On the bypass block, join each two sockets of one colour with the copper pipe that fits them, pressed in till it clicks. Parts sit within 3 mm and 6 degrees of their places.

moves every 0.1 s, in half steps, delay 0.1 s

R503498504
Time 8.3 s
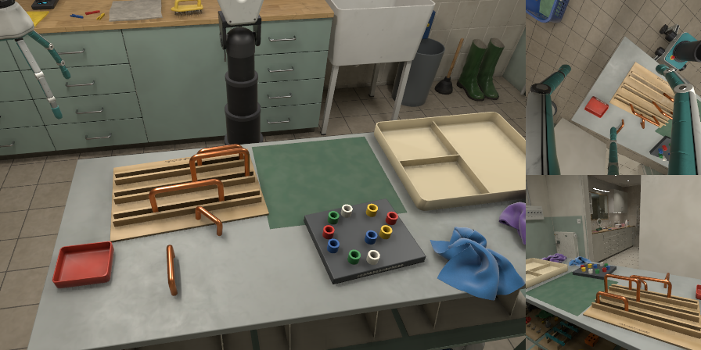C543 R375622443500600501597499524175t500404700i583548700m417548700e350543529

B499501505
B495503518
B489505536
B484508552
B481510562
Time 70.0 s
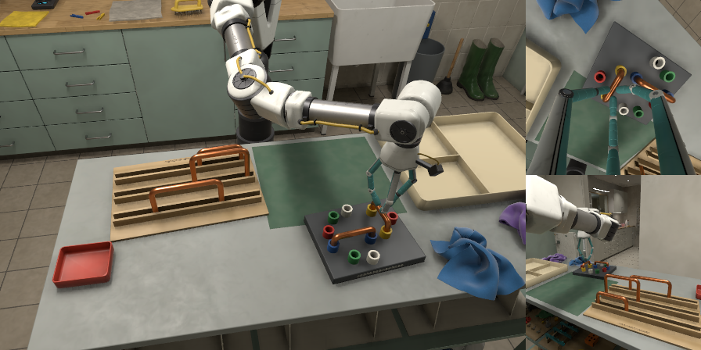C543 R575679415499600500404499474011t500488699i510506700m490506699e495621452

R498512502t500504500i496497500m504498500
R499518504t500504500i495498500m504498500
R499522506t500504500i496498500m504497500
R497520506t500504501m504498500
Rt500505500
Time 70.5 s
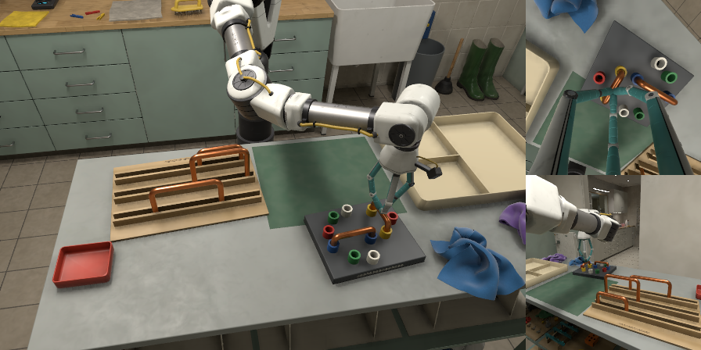C543 R575681415499600499404499474000t500493700i505503700m495503700e495622452

Rt500511496i485492494m514492494
Rt500526487i466482482m532481482
Rt500539478i450472466m548472466
Rt500541475i447470461m552469461
hold
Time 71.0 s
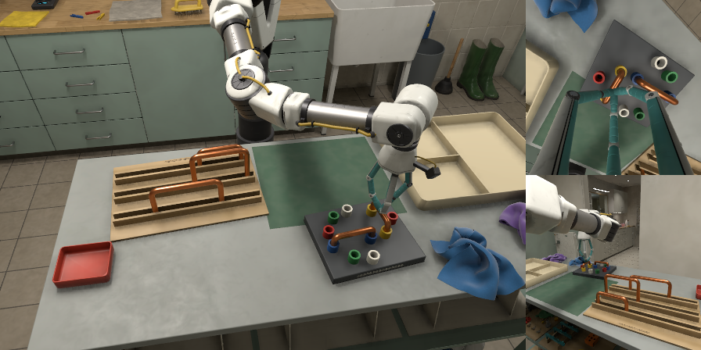C543 R575682415500600499404500474000t500498698i505502698m498504699e494622452

R501504504t500539477i448470462
R504486501t500535480m542465464
R491460507500506500500t500483512i516520516m469502518
R462444521500520498500t500473517i525526522m455511528
R430448537500532498500t500473515i525526519m456510524
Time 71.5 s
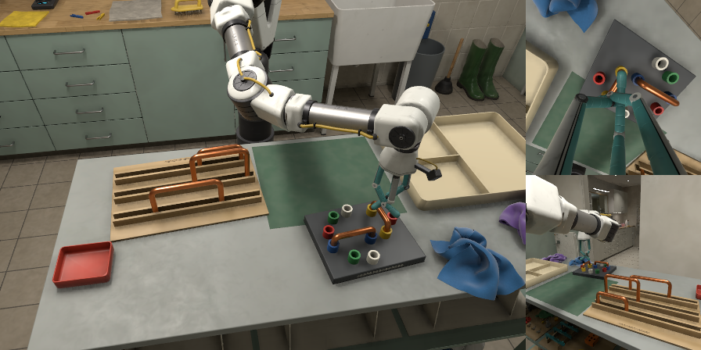C543 R575681415499600500403499474054t500524685i478475681m542491675e495622452

R410458550500542500500
R395464560500548500500t500491503i506509503m483504506
R388466567500550502500t500489503i507510503m482505506
R382470572502550500500
R382472570502550500500t500486502i509512502m479506505
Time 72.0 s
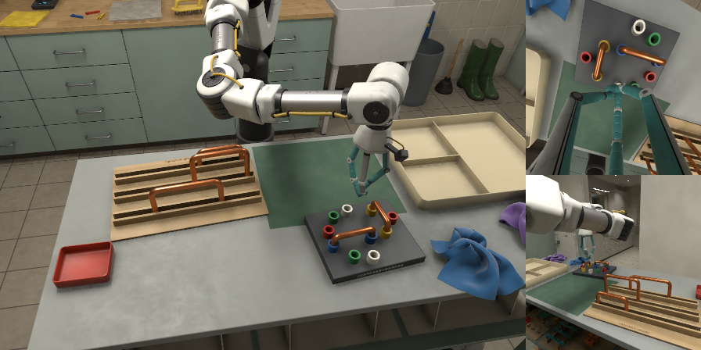C543 R560673424500600499400500500007t500502697i505488697m513504694e475620450

R382474570502552500500t500494501i501506500m488501503
R382476570502552502500t500493500i503507500m490499501
R382478570502552502500i500508500
R380480570502552502500t500491500i504510500m491502500
R382480570502550500500t500496500i501505500m496502500
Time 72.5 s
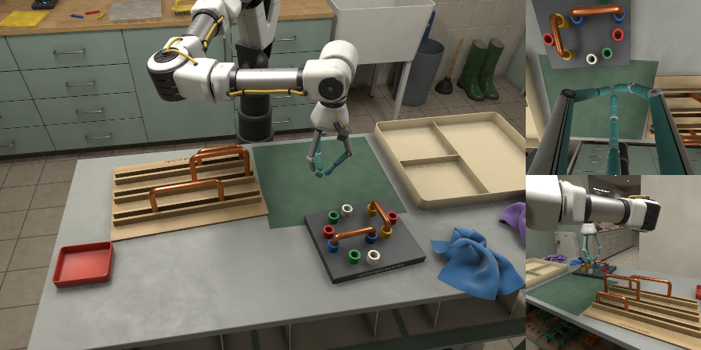C543 R535669438500600498407500537013t500487699i512505699m489507699e444603453

R384482570502550500500t500493500i506505500m494504500
R386482569504552499500t500496500i504502500m496502500
R386480566504552499500t500494500i506503500m494503500
R383478564504552499500i504502500
R381478560502552500500
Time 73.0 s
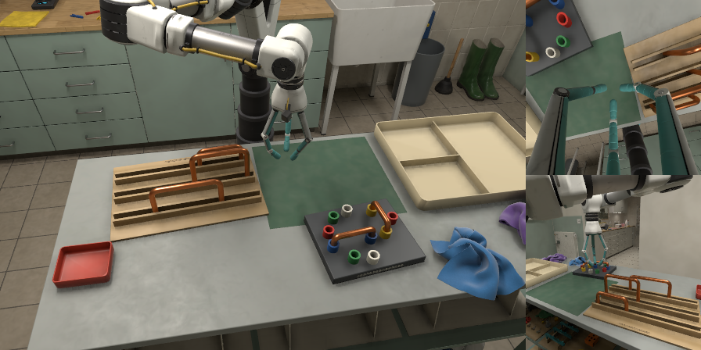C543 R512665450499600499425500566033t500477699i520511699m480511699e423574468

R381480562502552500500
R381482562502552500500
R381484564502552500500
R380490566502550500500
R382504570500548500500
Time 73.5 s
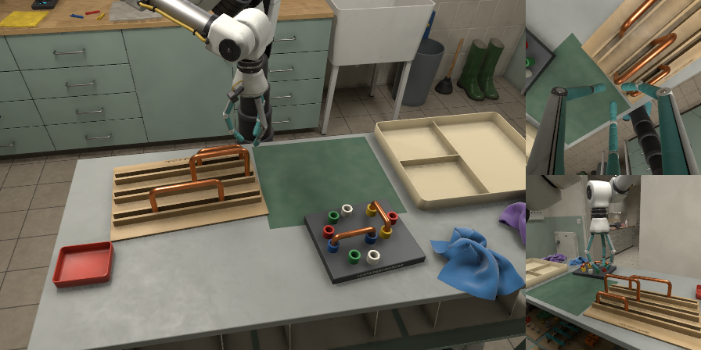C543 R489662461500600500452500588036t500476699i521512699m479512700e408556492

R384528570500546500500
R403550559500536500500e457490590
R433564543502524502500
R463560527
hold
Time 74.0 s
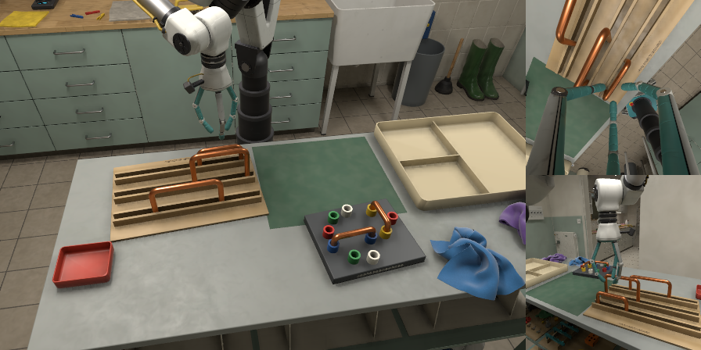C543 R470669472500600500476500597036t500476699i521512699m479512700e401552509

hold
hold
hold
hold
hold
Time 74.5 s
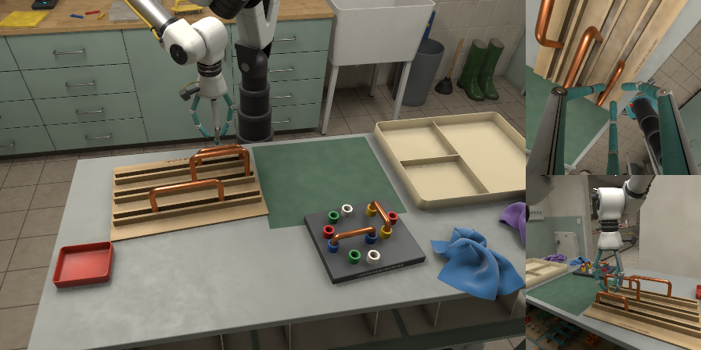C543 R468673473499600501477499597036t500476699i521512699m479512700e401552508

hold
R502498502
R506500499
hold
hold
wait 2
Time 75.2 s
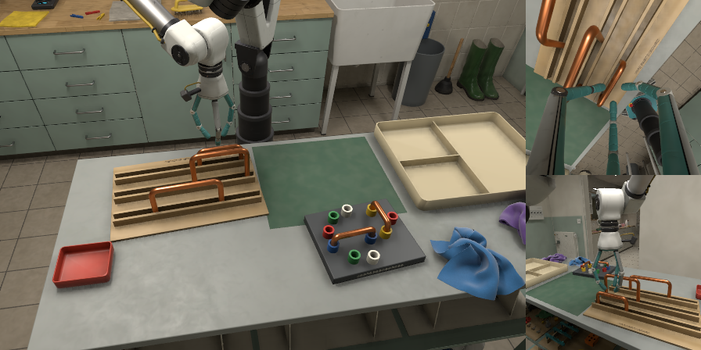C543 R469673473499600501477499597036t500476699i521512699m479512700e401553507

R507514505
R511530507498500498500
R511544509
R509546507
R505540505
R503530504500500500500
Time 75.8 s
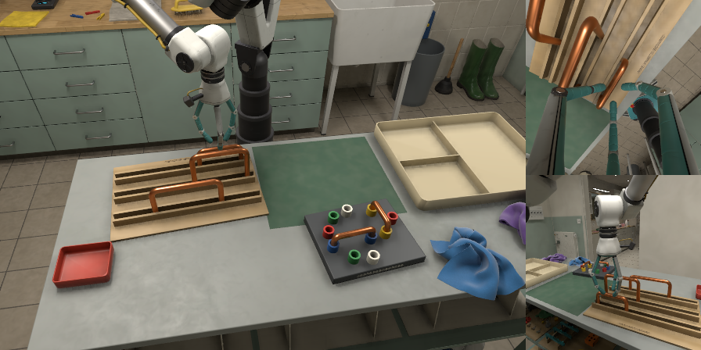C543 R470680474500600500477500597036t500476699i521512699m479512700e403555502

R502520502
hold
hold
Rt500502500i498499500m503499500
Rt500505500i496498500m504498500
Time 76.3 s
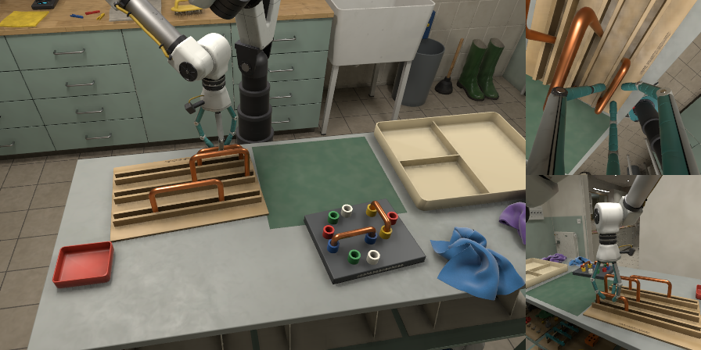C543 R471683474500600500477500597036t500476699i521512699m479512700e403556499

Rm504498500
Rt500505500i496498500m504497500
Rt500505500i496498500m504497500
Rt500505500i496498500m504497500
Rt500499500i496498500m505498500
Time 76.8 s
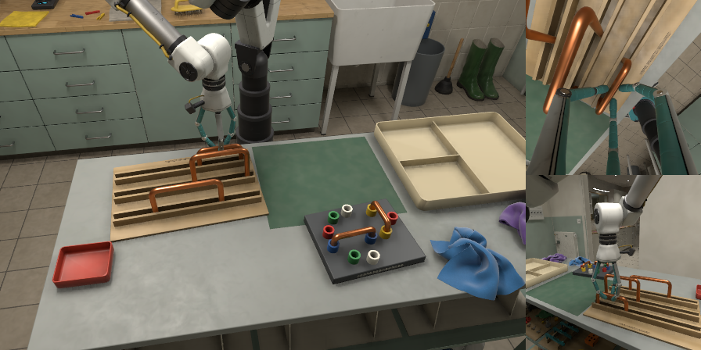C543 R471683474500600500477500597022t500483700i515509699m485508700e403556499

Rt500499500i496497500m505497500
R501496504i496497500m505497500
R501490504i496497500m505496500
R501482504i495497500m505496500
R503468504m506496499
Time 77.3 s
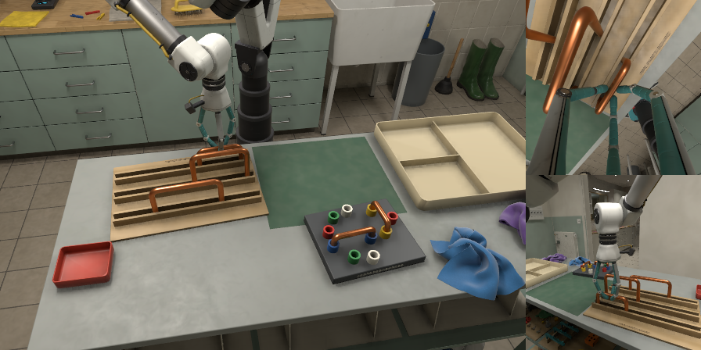C543 R471683474500600500477500597015t500481700i510506700m491506701e403555500

R503454504i495497500m506496499e488492530
R502442502i495496499
R502440502t500503499i498498499m503497499
R502454500t500508497i494496496m507495496
R502472502t500510497i491494496m510493495
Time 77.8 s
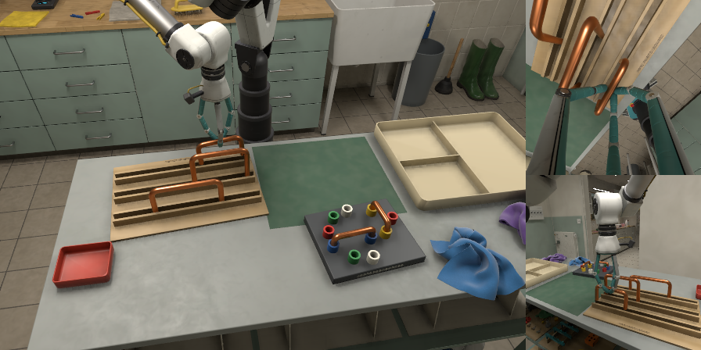C543 R471674474500600500477500597010t500480700i506504700m495504701e401553507

Ri491494496
hold
hold
hold
R504468499500488500500
R506438497500476500500e478516529
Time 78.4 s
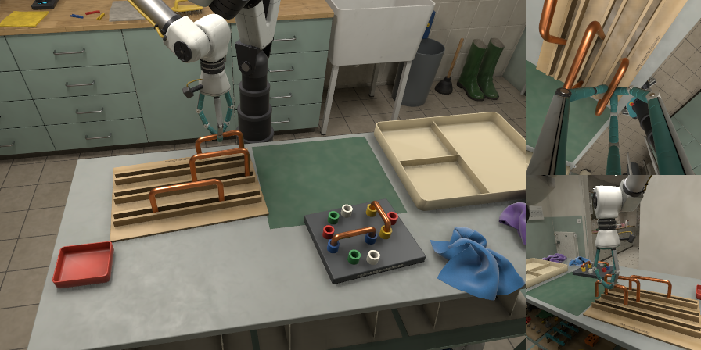C543 R471672474500600500477500597008t500482700i506504699m496504700e401552508

R513404490498464500500e460550530
R522386483498458500500e451586509
R538384469498452500500e468592468
R555394454498450500500e499570432
R574420436498450500500e535544397
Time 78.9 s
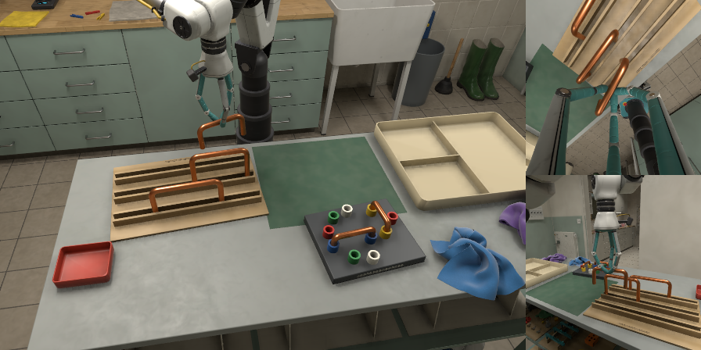C543 R473656472500600499456501590008t500482700i506504699m496504700e395561511

R591446423498450500500e559524379
R598478416498450502500e576516371
R600500414498450500500
R602514414498450500500
R603518412496450501500
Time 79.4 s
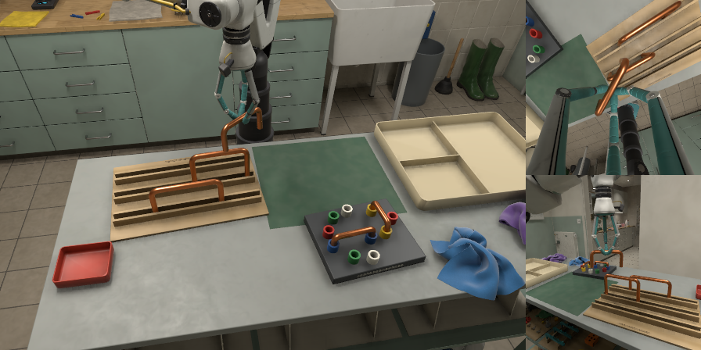C543 R491646455500600498426501568008t500482700i506504699m496504700e408569484

R601522412496450501500
R601524412496450501500
R601524412496450501500
R603522410496450501500
R603522412496450501500
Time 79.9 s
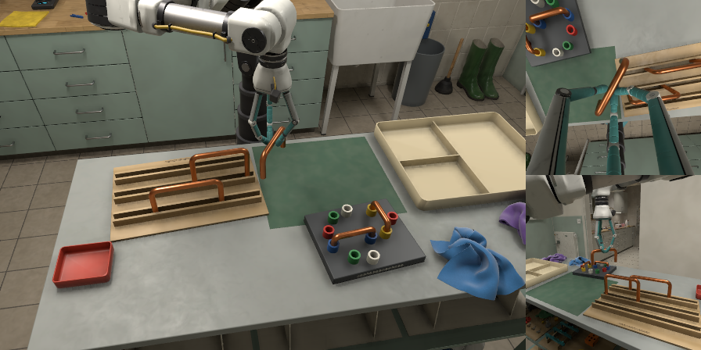C543 R510651438500600497408501539008t500482700i506504699m496504700e426583464

R602522414496450501500
R600524416496450501500
R598526416496450501500e619600454
R600528418494448501500
R600532418494450501500
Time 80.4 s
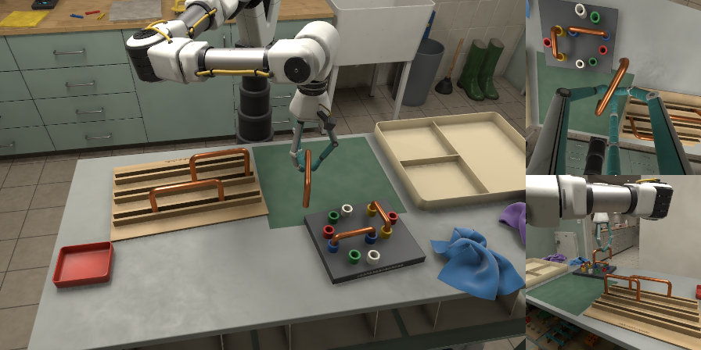C543 R530657420501600496400501506008t500482700i505504699m496504700e449605452

R596540421494452501500
R589552424494458501500
R569560439496470501500
R549560455
R525544475496494501500
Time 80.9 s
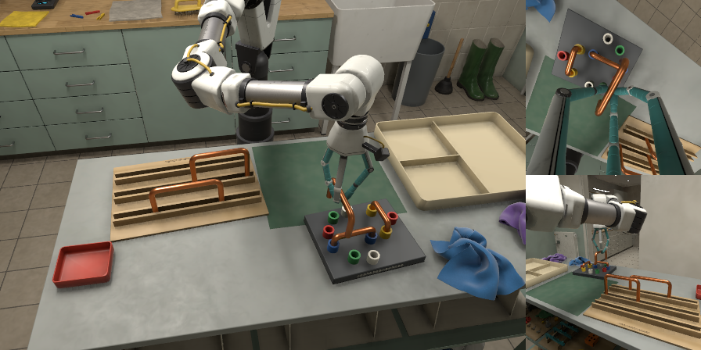C543 R546665406502600495402501479008t500482700i505504699m496504700e467613449

hold
hold
hold
R498496502498500498500
hold
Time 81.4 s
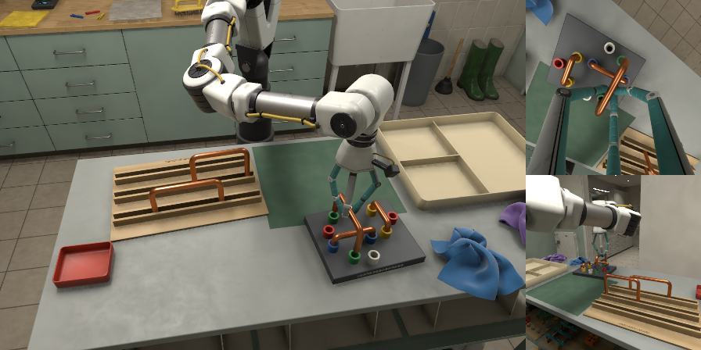C543 R549671402501600494403500477008t500482700i505504699m496504700e471615449

hold
R497506506498500500500
R497516506496500501500
R495520507
R495520505
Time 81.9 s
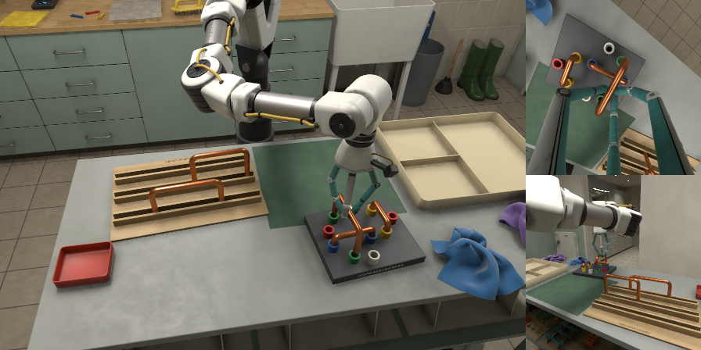C543 R549673402502600493403500477008t500482700i505504699m496504700e470616449

R496518503
R498518500
R498520500
R498522502
R497522504
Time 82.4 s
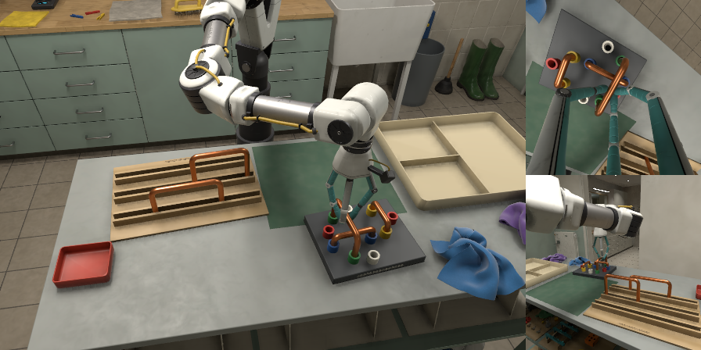C543 R549676402502600492403500477008t500482700i505504699m496504700e469616449

R497522504
hold
hold
hold
hold
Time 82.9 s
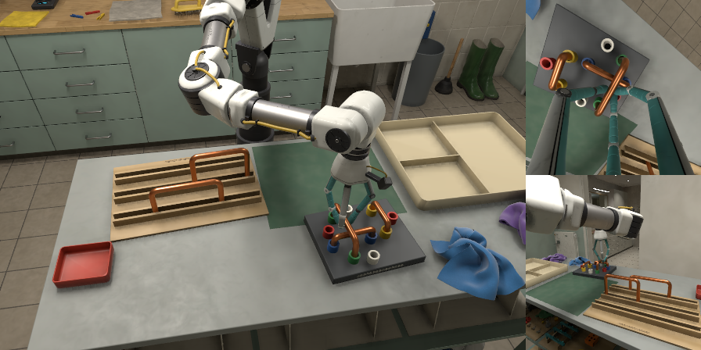C543 R548681402502600492403500477006t500483699i505503699m496503699e468617450

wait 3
R499498504
R497498504
hold
hold
R499496504
hold
hold
Rt500506498i494497497m506496497
Rt500501499i502502499m497501499
Rt500496500i511507500m487507500
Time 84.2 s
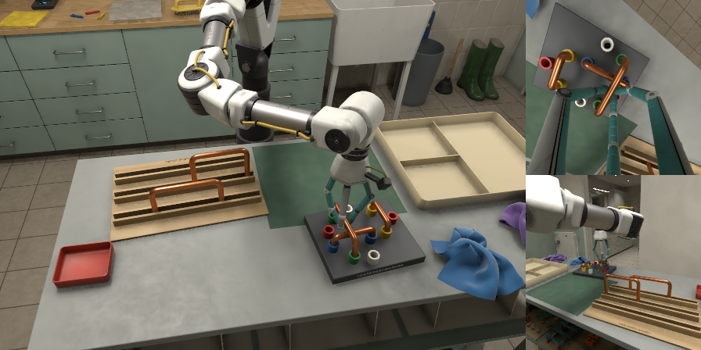C543 R548681402502600492403500477006t500483699i506503699m497502699e468617450

Rt500494501i514508501m484509501
Rm487507501
Rt500498500m495503500
Ri501501500
hold
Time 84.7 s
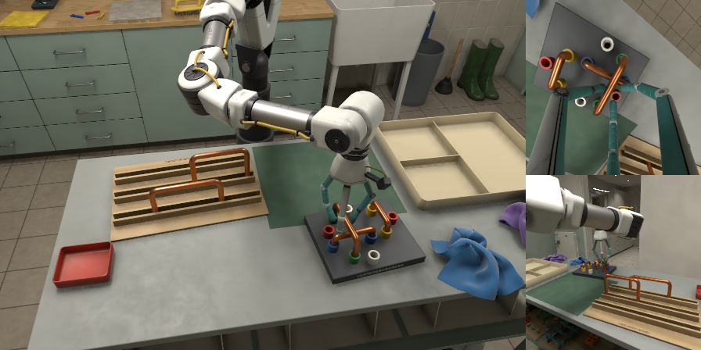C543 R548681403502600492403500477033t500477700i520511699m480511699e468617450

R500490502502500500500
R502474500506498501500
R508462499510496503500t500505500i496498500m504498500
R516456500512494502500
R518462502510494503500t500505500i496498500m504498500
Rt500505500i496497500m504497500
